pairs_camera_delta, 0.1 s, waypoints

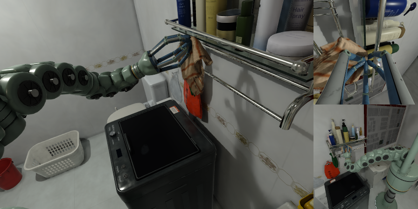R 113 -215 593, 86 -41 -30, -22 22 -95, 0, tips 0 -8 188, 13 -4 191, 4 5 187, -2 3 186, -6 -2 187. Camera 1612, -17 -79 -59

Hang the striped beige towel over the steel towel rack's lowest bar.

position x=+10 y=+9 z=+10 rotation rx=+0.4 ry=+2.6 rz=+3.5 grip=+41 thumb thumb_x=+0 thumb_y=+27 thumb_z=-15 index index_x=-44 index_y=+15 index_z=-27 middle middle_x=-22 middle_y=-30 middle_z=-21 ring ring_x=+20 ring_y=-28 ring_z=-20 little little_x=+35 little_y=+11 little_z=-21
